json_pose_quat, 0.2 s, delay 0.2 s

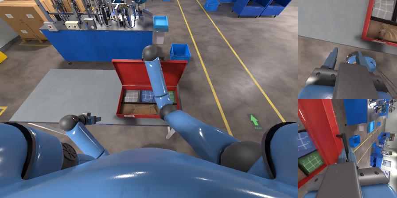R 719 -6 1233, 78 0 -63, 63 -2 78, 10. L 349 380 1005, 42 0 -91, 0 -100 0, 59. Base. Head 0 58. Camera 100 1 1671, 53 0 -85, 0 -100 0
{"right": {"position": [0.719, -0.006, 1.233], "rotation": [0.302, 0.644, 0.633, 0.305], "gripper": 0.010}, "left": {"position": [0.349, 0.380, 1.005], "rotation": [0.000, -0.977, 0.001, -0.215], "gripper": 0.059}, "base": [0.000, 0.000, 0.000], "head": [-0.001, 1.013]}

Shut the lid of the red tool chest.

{"right": {"position": [0.667, -0.008, 1.222], "rotation": [0.298, 0.646, 0.638, 0.294], "gripper": 0.007}, "left": {"position": [0.349, 0.380, 1.006], "rotation": [0.001, -0.977, 0.001, -0.215]}}
